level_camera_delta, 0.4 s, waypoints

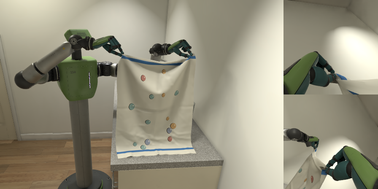R -98 157 983, 77 64 -3, 64 -77 -1, 0, tips 15 39 125, 19 51 126, 6 45 63, -10 43 56, -22 42 51. L 262 157 1032, 68 46 -57, -36 89 29, 0, tips 15 -37 125, 17 -52 126, 7 -45 63, -10 -43 56, -22 -42 51. Camera 701, 2 36 93, 100 -4 0

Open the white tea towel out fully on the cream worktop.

R494561559499485510500t501514495i500486494m500500500r500500500l501498502 L494560559511495514500t501486495i502515494m500500500r500500500l501501501
